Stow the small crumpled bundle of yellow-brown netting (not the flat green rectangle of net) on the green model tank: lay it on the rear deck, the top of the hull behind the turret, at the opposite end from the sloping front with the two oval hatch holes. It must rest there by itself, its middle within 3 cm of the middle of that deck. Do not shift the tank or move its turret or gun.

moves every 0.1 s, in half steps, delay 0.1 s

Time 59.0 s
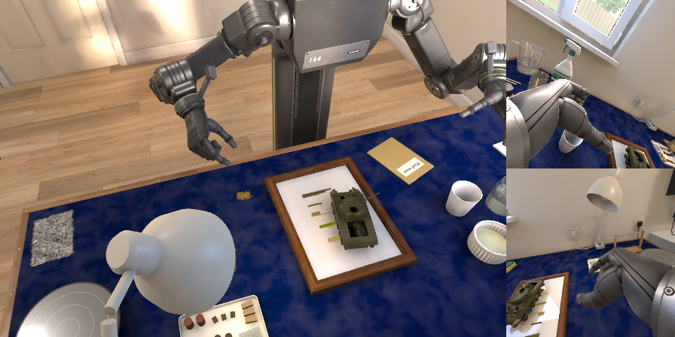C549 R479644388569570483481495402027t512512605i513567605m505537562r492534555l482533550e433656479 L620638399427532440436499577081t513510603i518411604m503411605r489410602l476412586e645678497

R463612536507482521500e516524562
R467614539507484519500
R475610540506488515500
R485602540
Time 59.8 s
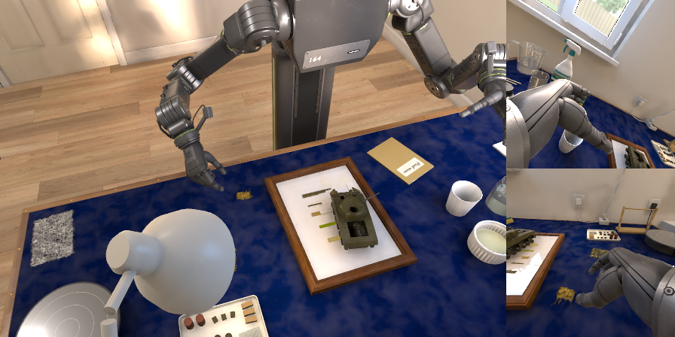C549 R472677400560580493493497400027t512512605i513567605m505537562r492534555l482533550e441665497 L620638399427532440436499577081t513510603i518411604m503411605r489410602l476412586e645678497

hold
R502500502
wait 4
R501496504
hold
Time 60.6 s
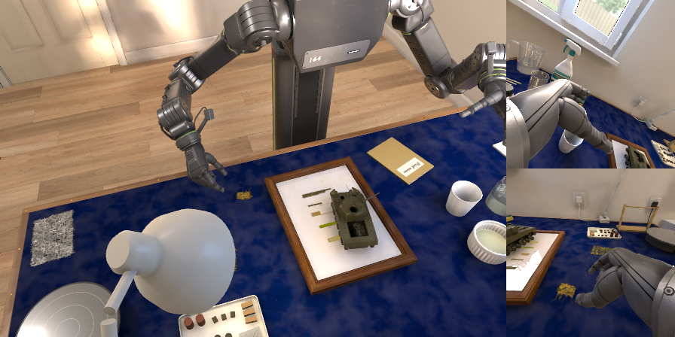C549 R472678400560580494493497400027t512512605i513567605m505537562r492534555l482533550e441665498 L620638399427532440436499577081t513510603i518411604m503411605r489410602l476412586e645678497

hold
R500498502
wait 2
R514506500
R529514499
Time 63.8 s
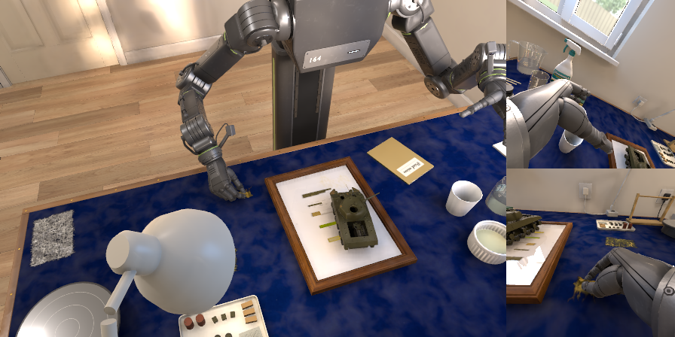C549 R484690399560580494493497400000t513534604i514546604m505537561r492534554l482533549e446670497 L620638399427532440436499577081t513510603i518411604m503411605r489410602l476412586e645678497

R502470500t504527485i506474485m500500497l501500498
R507448497t503524488i504478488r500500498
R513432494t502519492i503483492m500500497r500500498l500500498
R518426491t501514495i502487495r500500498l500500498
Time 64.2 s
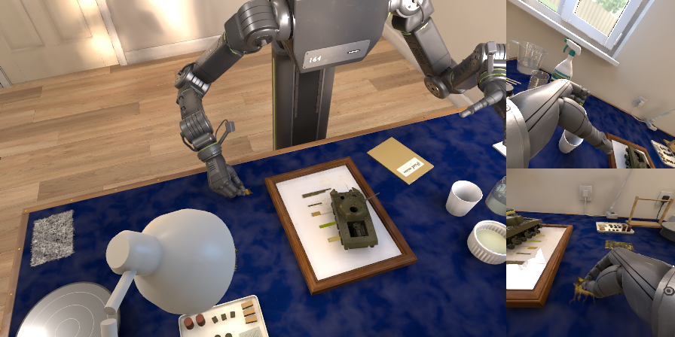C549 R485685398560580494493497400000t513534604i514545605m505537558r492534552l483533547e444669495 L620638399427532440436499577081t513510603i518411604m503411605r489410602l476412586e645678497

R524430488t501511496i501490496m500500497r500500498
R522444488t500508497i501493497r500500498l500500498
R520460491t501506498i501495498m500500498r500501498l500501499
R511478496t500505499i500496499r500501499
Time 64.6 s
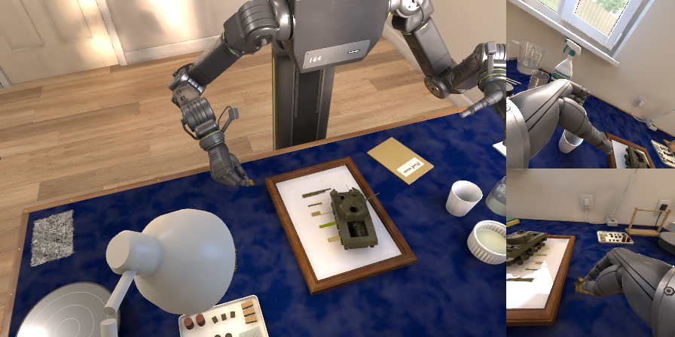C549 R489673396560580494493497400000t513534604i514546605m505537555r492534549l482533544e441667488 L620638399427532440436499577081t513510603i518411604m503411605r489410602l476412586e645678497

R506490499500500498500i501495499m500500501r500501500
Rt501506498i501494498
Rt501505498i501495498l500500501
Rt500504499i500497499m500500501r500500501
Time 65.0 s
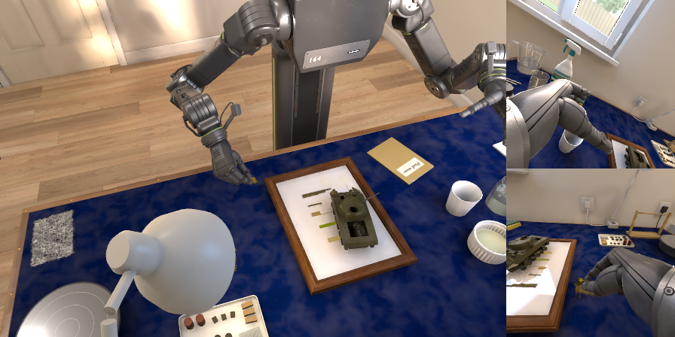C549 R490672396560579494493498400000t513533604i514546605m505537556r492535549l482534545e441666487 L620638399427532440436499577081t513510603i518411604m503411605r489410602l476412586e645678497

Rm500500502r500500502l500500502
R507494497t500503500i500498500m500500503r500500502
R518486489498498500500t500502499r500500502l500499502
R538476478498496500500m500500502r500500502
R561466466498494498500t500503499m500500502l501500502
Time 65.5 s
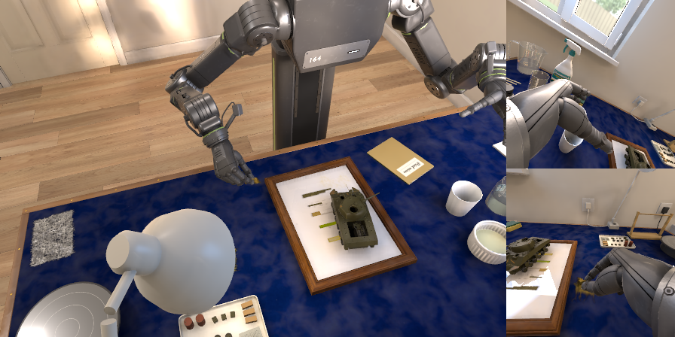C549 R492670394561579494494497400000t513533605i514546606m505537559r492534552l482533547e440666483 L620638399427532440436499577081t513510603i518411604m503411605r489410602l476412586e645678497

R579460452496492497500r500500502
R593460443494490497500l500500501
R599464440495488495500m500500501
R604470438495486495500t500502499
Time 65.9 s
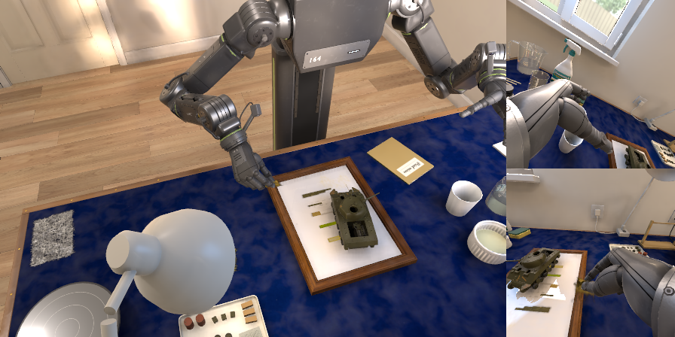C549 R508664384562578496500495400000t513533605i514546606m505537560r492534554l482533548e440663465 L620638399427532440436499577081t513510603i518411604m503411605r489410602l476412586e645678497

R604478436495486495500
R606484435493486495500
R609492433493486495500
R611500433493488495500
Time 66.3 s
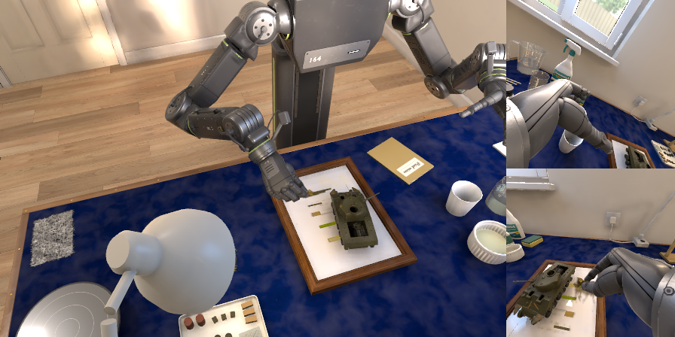C549 R526661373564577500508493401000t512533604i514546606m505537561r492534554l482533548e450664446 L620638399427532440436499577081t513510603i518411604m503411605r489410602l476412586e645678497

R608512437495490495500
R604526438494492497500
R590538448
R572548459
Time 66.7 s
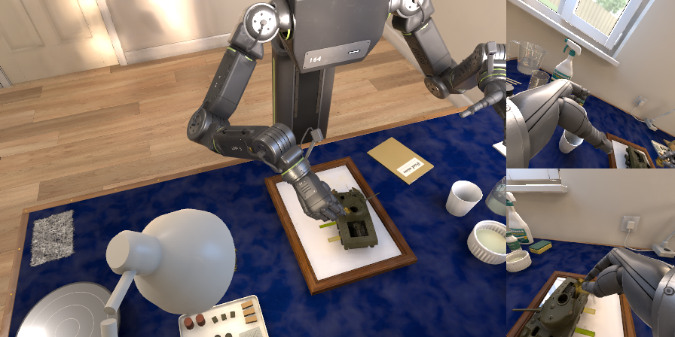C549 R544665362565576502514490401000t512533604i514546606m505537561r492534554l482533548e466667435 L620638399427532440436499577081t513510603i518411604m503411605r489410602l476412586e645678497

R547548475
R527542486
R513534496
R504528499
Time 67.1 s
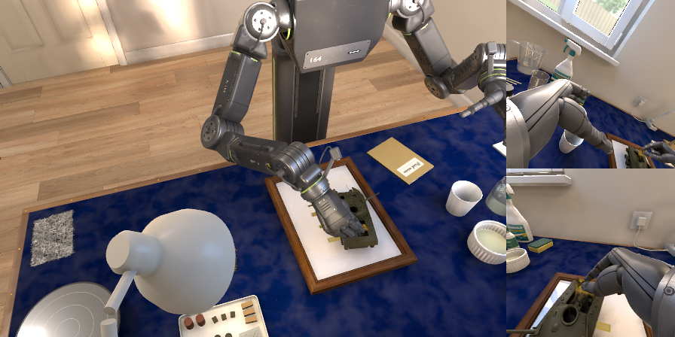C549 R550672358565576501514490402000t512533604i514546606m505537561r492534554l482533548e472670434 L620638399427532440436499577081t513510603i518411604m503411605r489410602l476412586e645678497

R502520500
Rl500500501
R500504502
R500500502
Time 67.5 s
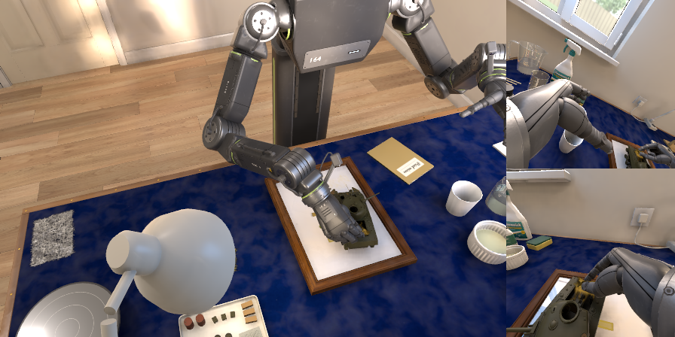C549 R550675358566576501514489401000t512533604i514546606m505537561r492534554l482533549e472671435 L620638399427532440436499577081t513510603i518411604m503411605r489410602l476412586e645678497

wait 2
Rt500501500i500499500r500499501
Rt500497500i500504500m500500501
Rt500491500i499508500
Rt500490500i499509500m500500501r500500501l501500501
Ri499507500
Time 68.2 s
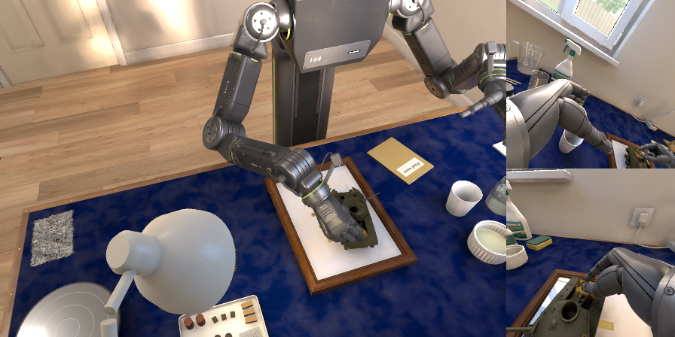C549 R550675358566576501514489401003t512528605i513551606m505537562r492533555l482533549e472671435 L620638399427532440436499577081t513510603i518411604m503411605r489410602l476412586e645678497

hold
hold
hold
R500492502
R498478502
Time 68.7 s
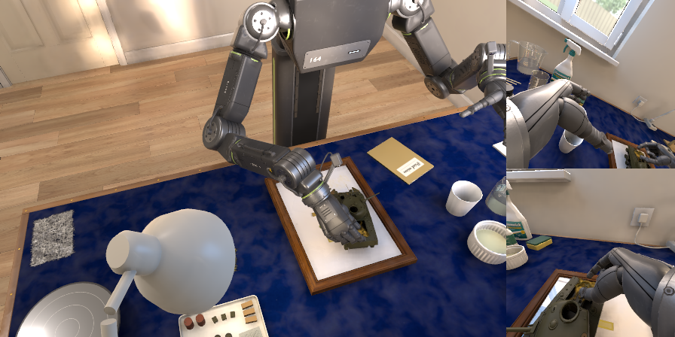C549 R550675358566576501514489401011t512523605i513556606m506537562r492534556l483533550e472671435 L620638399427532440436499577081t513510603i518411604m503411605r489410602l476412586e645678497

R495460503
R491442507
R482424513
R468406521
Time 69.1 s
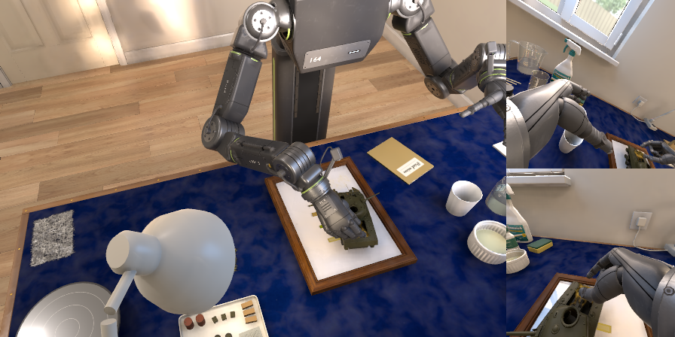C549 R549668358566576501513489401011t512523605i513556606m506537562r492534556l483533550e471668433 L620638399427532440436499577081t513510603i518411604m503411605r489410602l476412586e645678497

R457402527
R450408530e447454489
R453426529e442450492
R460446524
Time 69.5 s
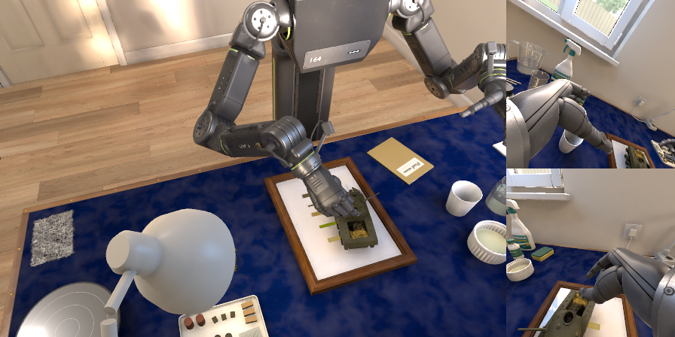C549 R542652363565576500513489401011t512523605i513556606m506537562r492534556l483533550e463661431 L620638399427532440436499577081t513510603i518411604m503411605r489410602l476412586e645678497

R473466518
R486482510
hold
hold
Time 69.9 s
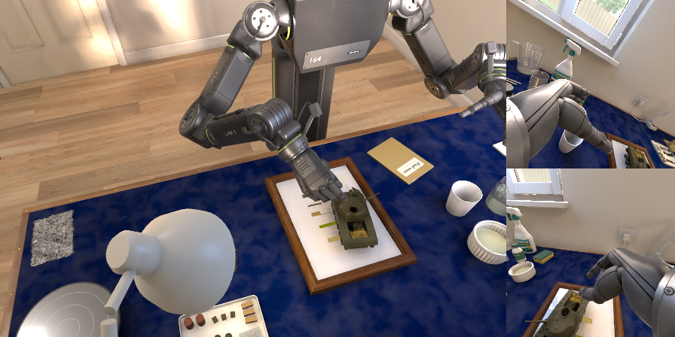C549 R538647365566576501513489401011t512523605i513556606m506537562r492534556l483533550e459658431 L620638399427532440436499577081t513510603i518411604m503411605r489410602l476412586e645678497

hold
hold
hold
hold
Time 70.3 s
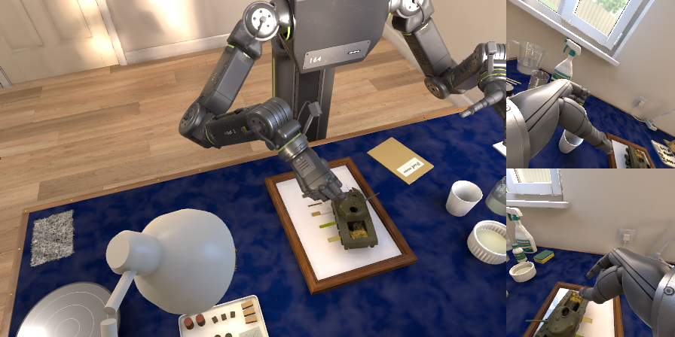C549 R538646365566576501514489401011t512523605i513556606m506537562r492534556l483533550e459658431 L620638399427532440436499577081t513510603i518411604m503411605r489410602l476412586e645678497

hold
hold
hold
hold
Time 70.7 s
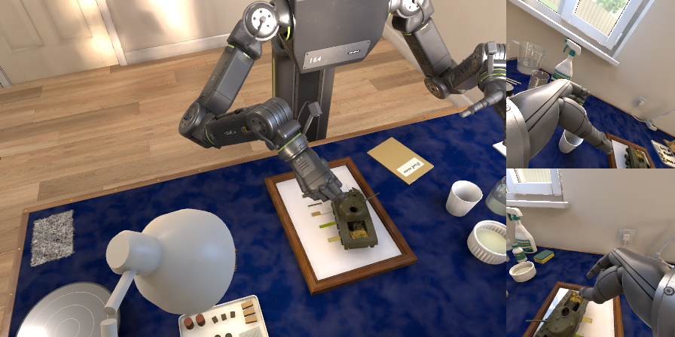C549 R538646365566576501514489401011t512523605i513556606m506537562r492534556l483533550e459658431 L620638399427532440436499577081t513510603i518411604m503411605r489410602l476412586e645678497

done
